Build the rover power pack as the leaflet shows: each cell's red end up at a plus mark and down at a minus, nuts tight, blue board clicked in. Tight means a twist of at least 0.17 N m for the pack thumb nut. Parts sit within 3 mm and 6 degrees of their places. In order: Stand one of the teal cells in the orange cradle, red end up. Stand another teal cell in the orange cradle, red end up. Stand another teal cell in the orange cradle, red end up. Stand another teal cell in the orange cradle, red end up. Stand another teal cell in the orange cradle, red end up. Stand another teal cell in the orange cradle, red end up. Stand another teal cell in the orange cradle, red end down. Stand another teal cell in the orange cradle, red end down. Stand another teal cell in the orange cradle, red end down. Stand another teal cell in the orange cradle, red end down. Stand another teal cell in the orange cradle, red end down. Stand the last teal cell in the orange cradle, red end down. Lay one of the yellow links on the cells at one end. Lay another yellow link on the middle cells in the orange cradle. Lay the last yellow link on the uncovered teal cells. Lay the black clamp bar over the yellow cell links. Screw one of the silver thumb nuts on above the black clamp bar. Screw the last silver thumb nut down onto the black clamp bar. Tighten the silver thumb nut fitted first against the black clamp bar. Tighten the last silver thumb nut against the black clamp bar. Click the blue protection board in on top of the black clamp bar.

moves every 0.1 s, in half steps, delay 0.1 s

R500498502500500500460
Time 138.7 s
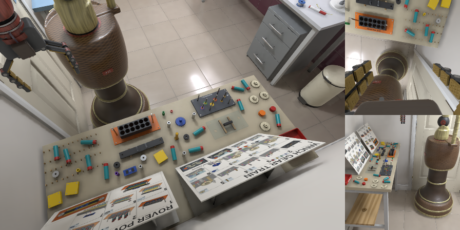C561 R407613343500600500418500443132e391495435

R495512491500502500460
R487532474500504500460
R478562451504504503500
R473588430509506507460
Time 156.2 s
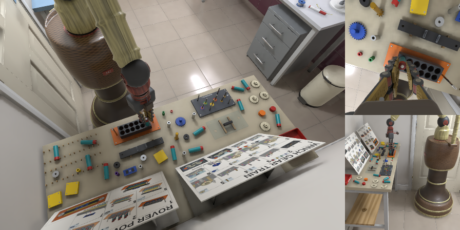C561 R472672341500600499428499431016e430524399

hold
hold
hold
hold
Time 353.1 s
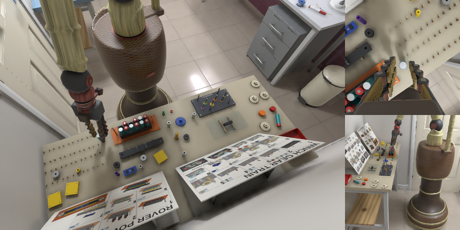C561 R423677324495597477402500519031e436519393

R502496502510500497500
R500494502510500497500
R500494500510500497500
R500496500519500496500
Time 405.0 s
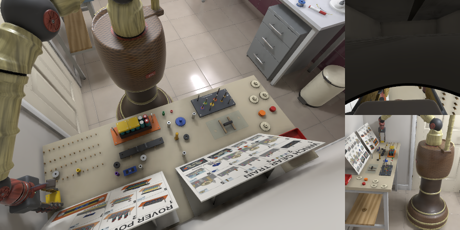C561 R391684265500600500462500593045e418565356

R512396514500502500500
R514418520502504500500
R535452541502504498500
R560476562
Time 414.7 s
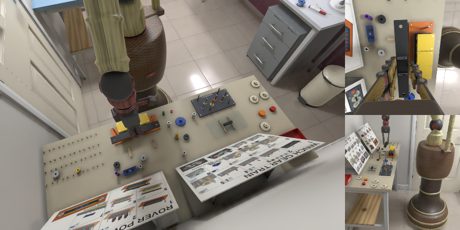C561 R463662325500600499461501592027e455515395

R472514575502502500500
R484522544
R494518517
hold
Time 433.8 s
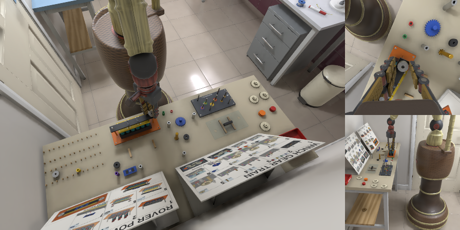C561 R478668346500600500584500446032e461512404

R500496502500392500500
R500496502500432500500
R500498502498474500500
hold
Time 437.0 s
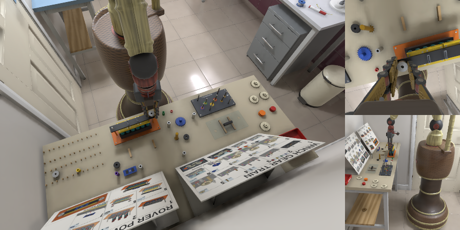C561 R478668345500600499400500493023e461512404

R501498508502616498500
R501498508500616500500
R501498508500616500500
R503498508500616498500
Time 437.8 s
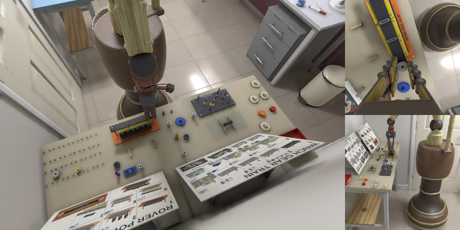C561 R477668346500600500514500599023e461512404

R503498504500616500500
R501498504500616500500
R502498502500608498500
R502498502500570498500
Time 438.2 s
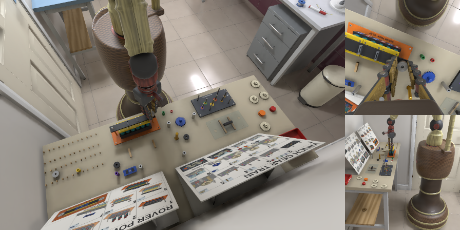C561 R477668346500600500576500565023e462512404

hold
R502498502500504500500
hold
hold
R500496502500500500500
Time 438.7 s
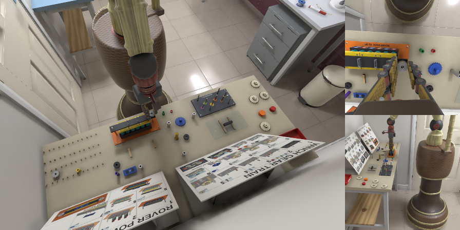C561 R478668346500600500588500547023e462512404

hold
hold
hold
R500496502500500500512
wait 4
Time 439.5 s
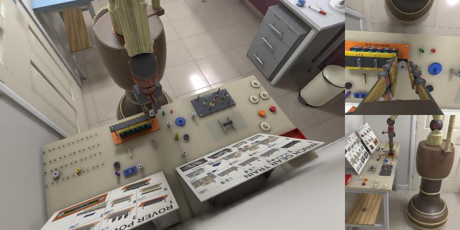C561 R478668346500600500588500547025e462512404

hold
hold
R494484499
R485466494
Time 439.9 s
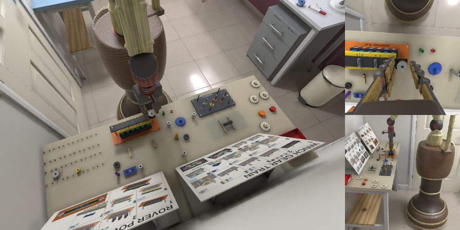C561 R477667346500600501588500547036e461512404

R457464474498488500500
R425476456500470500500
R401490441500448500500
R392498431500430500500
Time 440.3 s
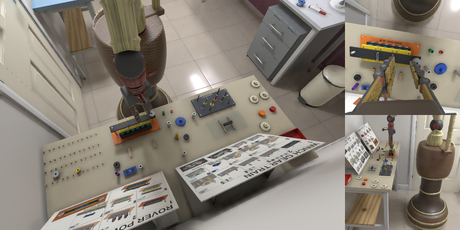C561 R467662340500600500581500559036e457510405

R392500433500416500500
R395498436500406502500
R401498443498402502500
R405498443498398502500
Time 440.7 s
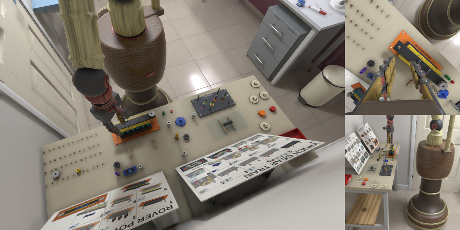C561 R442663324501600500523499597036e444515395

R408498446498398502500
R410498446498396502500
R412500446498396502500
R412498446497396504500
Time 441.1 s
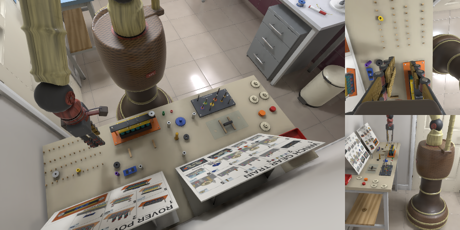C561 R425663314501600500460500592036e437519389

R410498448497398504500
R408496446500398502500
R405498443500400502500
R401500441498404502500
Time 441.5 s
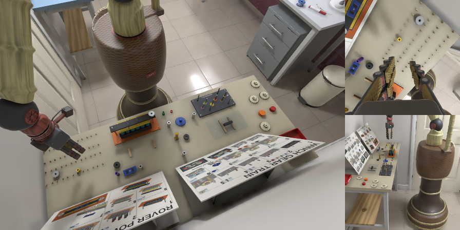C561 R406663302501600501409500541035e428526382

R403510443498414502500
R410524446498424502500
R431540459498442502500
R455548474498460502500
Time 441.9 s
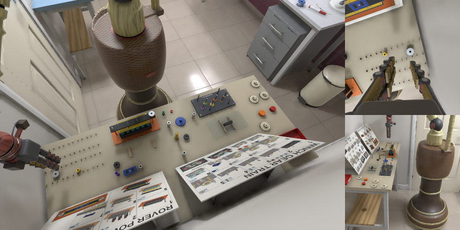C561 R385669289501600501402501479035e416541371

R479534487498480502500
hold
hold
hold
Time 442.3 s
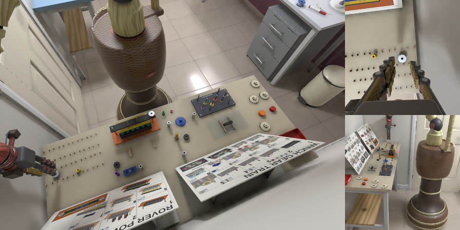C561 R382674287500600500405500470036e414545369

hold
hold
hold
R502498502
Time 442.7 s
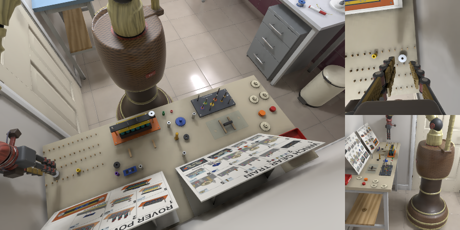C561 R382674287500600500405500470036e414545369

hold
hold
hold
R499526504
R500556502500498500500
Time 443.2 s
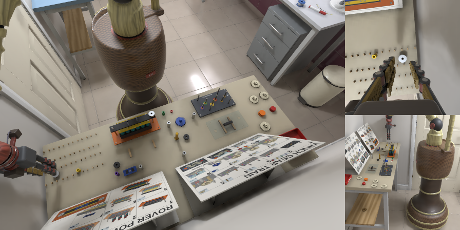C561 R383674287500600500405500470036e414546368

R499572504
R498558500
R499532504
R501508504
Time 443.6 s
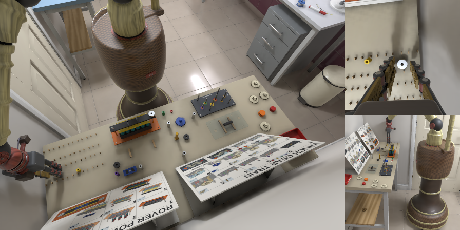C561 R382688287501600501405501469036e412553365

hold
R501502504500500502465
hold
hold
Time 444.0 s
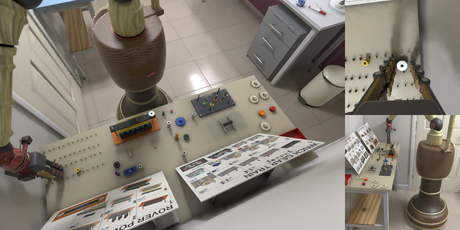C561 R382688287500600499405500469036e412553365

R501502504502500500500
hold
hold
hold
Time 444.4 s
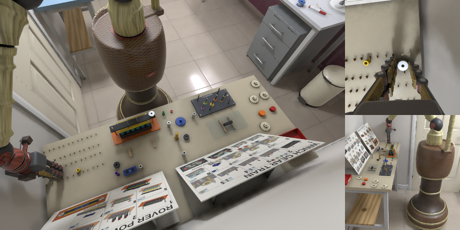C561 R383688287501600500405501469024e412554365

hold
hold
hold
R503474504
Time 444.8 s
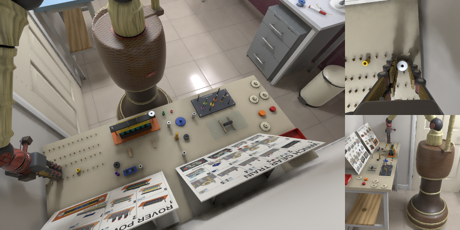C561 R382688287500600500405500469023e412554365

R503442504
R503398504498492500500
R505378507500480500500
R510386513500464500500
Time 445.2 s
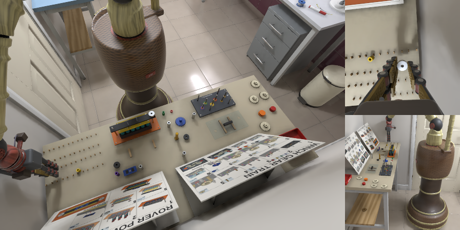C561 R383678287500600500405500468023e414547368

R523414521502450500500
R547452540502432500500
R567476557502416500500
R580492569502404500500
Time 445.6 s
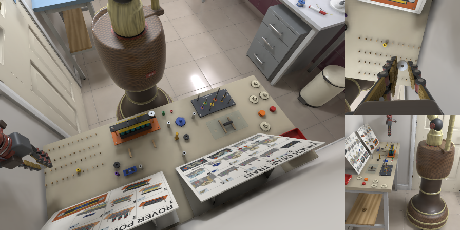C561 R390660293500600499427499431023e421531378

R582494569502398498500
R580496567502396498500
R576498566502394498500
R578498567500394498500
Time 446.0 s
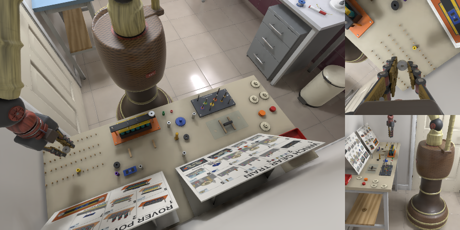C561 R404660305500600500483500402023e427524384

R578498567500394498500
R580498569500396500500
R581498571502398500500
R583498573502404500500
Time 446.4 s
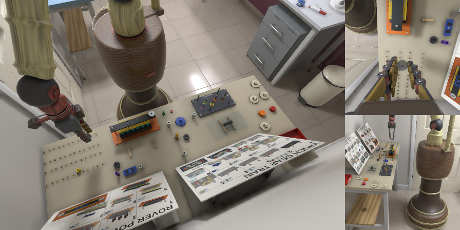C561 R423660320499600499563500422023e437515395

R580500569502414498500
R562512552500440498500
R538522533500466498500
R516518516502484498500
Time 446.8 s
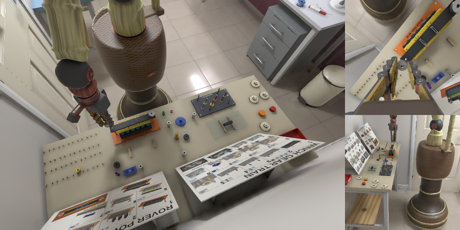C561 R438662332499600499594500465023e443513400

hold
hold
hold
hold
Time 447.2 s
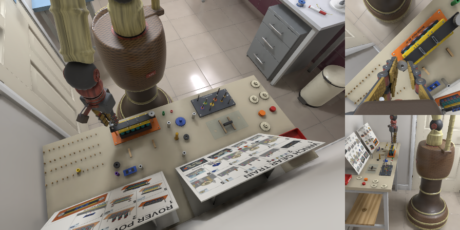C561 R438664333500600501595500469023e443513400

hold
R502496502
hold
hold
hold
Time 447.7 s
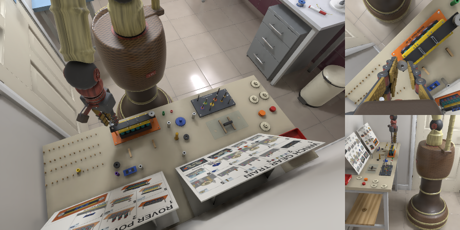C561 R439664333500600500595500469023e443513400

R500496502
R499496496
R497496492
R497496490
R497496492
R497498496
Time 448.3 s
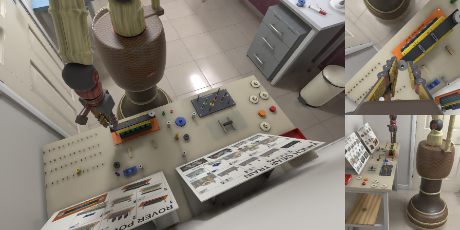C561 R438663331500600500595500469023e443514398

R498500500
R500502502
R502504502
R502508502
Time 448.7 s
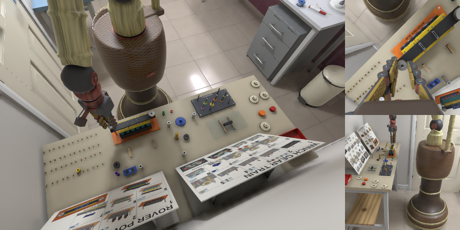C561 R438664330500600500595500469023e443514397

R500508502
R500508502
R499510504
R499506504
